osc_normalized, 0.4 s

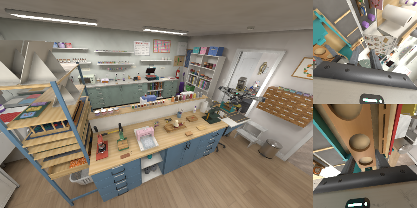R 346 76 119, 4 30 -95, -99 16 1, 56. L 485 90 289, 31 -63 -71, 51 -52 69, 30. Base. Camera 2803 784 1199, -50 -71 -49, -84 55 5

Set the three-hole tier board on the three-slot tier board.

[-0.003, 0.002, -0.018, 0.003, 0.000, 0.008, -0.22, 0.000, 0.000, 0.000, 0.000, 0.000, 0.000, 0.46, 0.000, 0.000, 0.000]
